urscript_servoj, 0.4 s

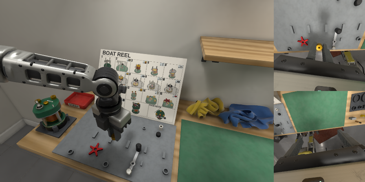R joints 131 64 -98 100 -66 115 -140, 370 -330 362, 0 0 -100, 0 -100 0, 110. L joints 102 44 -112 118 92 -74 52, 380 156 99, 1 0 -100, -35 -94 0, 19. Torso joints 417. Base. Head 13 36. Camera 125 20 480, 79 18 -58, 23 -97 0
servoj([2.2920, 1.1223, -1.7056, 1.7489, -1.1500, 2.0154, -2.4398]) # right
rq_move(0) # right
servoj([1.7872, 0.7617, -1.9547, 2.0521, 1.6004, -1.2866, 0.9011]) # left
rq_move(211) # left
set_torso([0.417])
set_base([0.000, 0.000, 0.0000])
set_head([0.2286, 0.6212])

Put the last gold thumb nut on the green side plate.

servoj([1.8252, 0.9255, -1.9475, 2.0313, 1.6351, -1.3490, 1.2316]) # left
rq_move(255) # left
set_base([0.000, 0.000, 0.0001])
